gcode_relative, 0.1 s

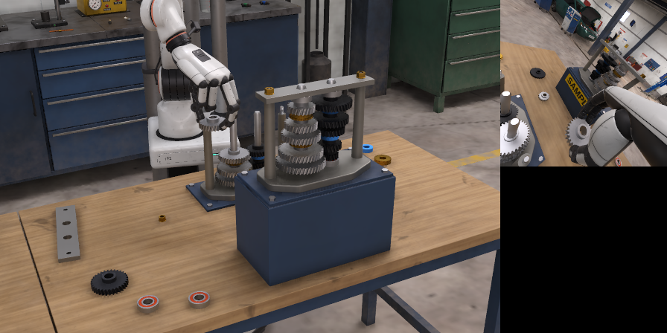R 597 66 1077, 2 0 -100, 69 72 1, 59, tips 21 24 177, 35 104 178, 9 105 178, -14 61 80, -31 60 72. Base. Camera 2159 -73 1676, -90 13 -43, 16 99 -2

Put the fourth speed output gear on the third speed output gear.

G91 G1 X-18.3 Y8.9 Z1.2 A-0.2 B0.2 C1.9 S44.2
